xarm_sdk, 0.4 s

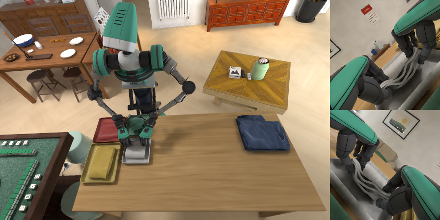R 507 -42 39, 45 20 -87, 80 35 49, 7, tips 17 25 125, 18 46 124, 4 47 125, -12 47 122, -28 49 110. L 508 52 40, 45 -20 -87, -80 35 -49, 6, tips 17 -26 125, 21 -47 125, 4 -47 125, -12 -47 121, -28 -49 110. Base. Camera 1030 323 1108, -61 -8 -79, -1 100 -9
right.set_servo_cartesian([506.7, -42.3, 39.3, 150.6, 0.0, 114.0])
right.set_gripper_position(61)
right.move_thumb(16.6, 24.9, 125.0)
right.move_index(17.8, 46.5, 124.0)
right.move_middle(3.8, 47.0, 125.1)
right.move_ring(-12.4, 46.6, 122.1)
right.move_little(-27.7, 48.8, 109.6)
left.set_servo_cartesian([508.3, 52.2, 40.2, -150.6, -0.2, -114.1])
left.set_gripper_position(56)
left.move_thumb(16.6, -25.8, 125.2)
left.move_index(20.9, -47.4, 124.6)
left.move_middle(3.6, -46.9, 125.3)
left.move_ring(-12.1, -46.9, 121.3)
left.move_little(-27.5, -49.3, 109.6)
base.move(0.0, 0.0, 0.0)

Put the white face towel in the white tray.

right.set_servo_cartesian([509.2, -43.0, 37.5, 150.3, 0.0, 114.0])
right.set_gripper_position(0)
right.move_thumb(17.4, 50.5, 117.0)
right.move_index(19.5, 37.1, 120.1)
right.move_middle(4.6, 41.1, 122.0)
right.move_ring(-12.4, 46.4, 122.0)
right.move_little(-27.8, 48.7, 109.6)
left.set_servo_cartesian([511.4, 54.7, 38.7, -150.1, -0.2, -114.1])
left.set_gripper_position(0)
left.move_thumb(16.9, -51.3, 117.1)
left.move_index(19.7, -36.8, 120.2)
left.move_middle(4.5, -40.9, 122.0)
left.move_ring(-12.1, -47.5, 121.3)
left.move_little(-27.5, -49.6, 108.7)
base.move(0.1, -0.1, 0.0)
